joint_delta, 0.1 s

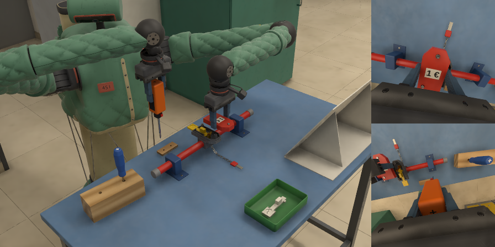R joints 123 30 -92 109 -58 94 -118, 609 1 290, -1 0 -100, 30 -95 -1, 42. L joints 107 55 -91 121 -76 96 -96, 637 224 127, 0 0 -100, 29 -96 0, 57. Torso joints 453. Base. Camera 1709 -428 959, -75 36 -56, 46 89 -5

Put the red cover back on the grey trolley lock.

R501499500500500500501490 L494477506518504490541490 B500500500
